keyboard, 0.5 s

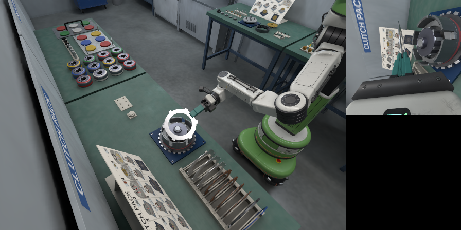R 104 678 598, -79 27 -54, 5 92 39, 2. Base. Camera 1721, 1 75 66, 100 -1 0

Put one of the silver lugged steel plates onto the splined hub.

> a9 f38 w18 k13 e4 l6 x2
